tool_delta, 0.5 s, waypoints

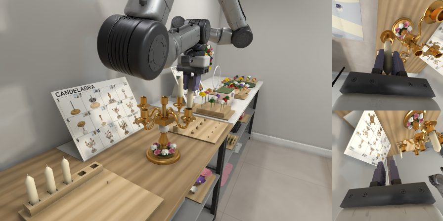R -8 83 1028, -38 82 -42, 74 0 -67, 15. L 89 152 665, -2 100 2, -86 -3 51, 20. Base. Camera 473, 1 34 94, 100 -2 0

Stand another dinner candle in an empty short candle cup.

R500500500 L500502505500500500495 B500500500
